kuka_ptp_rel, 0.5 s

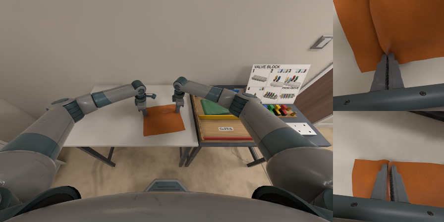R joints 65 19 -82 76 67 -84 -39, 662 -84 5, 0 0 -100, -100 -10 0, 8. L joints 63 30 -81 88 66 -84 -27, 628 160 7, 0 -1 -100, -100 -10 0, 3. Torso joints 798. Base. Head 0 52. Camera 131 0 688, 61 0 -79, 0 -100 0

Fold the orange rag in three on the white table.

R: GRIP(24.3)
L: GRIP(0.0)
